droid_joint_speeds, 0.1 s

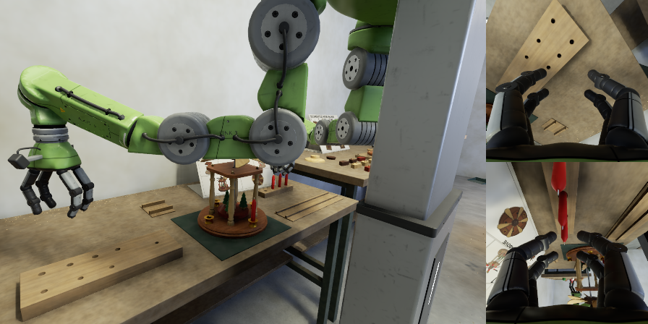R joints 35 4 63 29 147 153 -90, 485 -332 875, 1 58 -81, -100 2 0, 30, tips 18 -23 147, 18 23 147, -18 23 146, -18 -23 146. L joints 41 -1 75 37 123 145 -56, 431 504 921, 0 0 -100, 74 68 0, 63, tips 19 39 146, 18 -39 147, -18 -39 147, -18 38 146. Torso joints 692. Base. Camera -215 555 1160, 71 -67 -22, -68 -74 5

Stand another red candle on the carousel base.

[-0.01, 0.14, -0.46, 0.14, 0.27, -0.37, 0.21, 0.76, 0.000, 0.000, 0.000, 0.000, 0.000, 0.000, 0.000, 0.000, 0.000, 0.000, 0.000, 0.000, 0.00, 0.00, 0.00, 0.00, 0.00, 0.00, 0.00, 0.51, 0.000, 0.000, 0.000, 0.000, 0.000, 0.000, 0.000, 0.000, 0.000, 0.000, 0.000, 0.000, 0.000, 0.000, 0.000, 0.00]
